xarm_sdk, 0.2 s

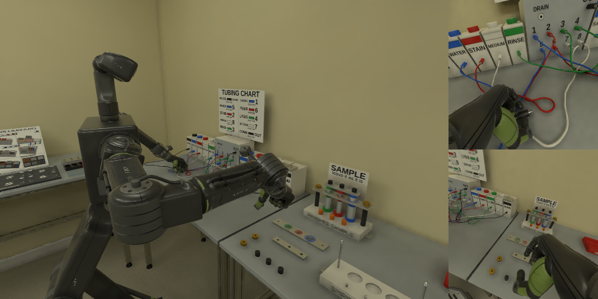R 426 -373 1069, -11 42 -90, 97 26 0, 17, tips 17 24 107, 17 69 107, 6 43 74, -10 40 66, -21 39 60. L 393 538 848, 18 -39 -90, -91 -42 0, 8, tips 18 -30 107, 18 -63 108, 6 -43 74, -11 -40 66, -22 -39 60. Base. Camera 42 -936 1445, 39 88 -28, 91 -41 -1
right.set_servo_cartesian([425.9, -372.7, 1068.6, 179.8, -25.9, 105.2])
right.set_gripper_position(150)
right.move_thumb(17.1, 24.3, 106.6)
right.move_index(17.0, 69.3, 107.5)
right.move_middle(6.5, 43.3, 73.8)
right.move_ring(-9.9, 40.4, 65.9)
right.move_little(-21.4, 38.7, 59.7)
left.set_servo_cartesian([392.5, 538.4, 848.5, 179.8, -25.7, -64.9])
left.set_gripper_position(71)
left.move_thumb(17.7, -30.3, 106.6)
left.move_index(17.7, -63.4, 107.6)
left.move_middle(6.5, -43.2, 74.2)
left.move_ring(-10.7, -39.9, 66.2)
left.move_little(-21.6, -39.3, 59.7)
base.move(0.0, 0.0, 0.0)

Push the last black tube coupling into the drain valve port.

right.set_servo_cartesian([425.8, -372.7, 1068.6, 179.7, -25.9, 105.2])
right.set_gripper_position(151)
right.move_thumb(16.9, 24.0, 107.3)
right.move_index(16.5, 69.1, 107.3)
right.move_middle(5.7, 43.6, 73.2)
right.move_ring(-9.9, 40.4, 65.6)
right.move_little(-20.9, 38.8, 59.1)
left.set_servo_cartesian([392.2, 538.5, 853.1, 179.9, -25.9, -64.9])
left.set_gripper_position(73)
left.move_thumb(17.5, -30.5, 106.3)
left.move_index(17.7, -62.7, 107.6)
left.move_middle(6.6, -43.3, 73.5)
left.move_ring(-10.8, -40.1, 66.2)
left.move_little(-21.3, -39.3, 59.7)
base.move(0.0, -0.1, 0.0)
